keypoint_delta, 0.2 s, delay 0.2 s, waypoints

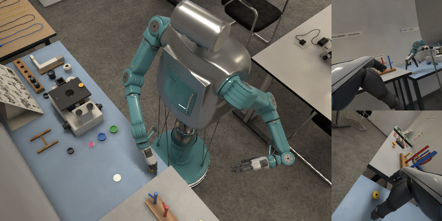R 5 1404 581, 0 100 1, 45 1 -89, 65, tips 15 -6 124, 15 103 125, 6 43 74. L 438 1320 552, -72 67 15, 63 55 54, 96, tips 15 12 123, 21 -106 124, 4 -106 125. Base. Camera 1471, 5 84 54, 100 -6 0

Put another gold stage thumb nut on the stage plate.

R500515495512500477488500523t500519500i500481501m500500500 L500499500501501500501502500 B500499500
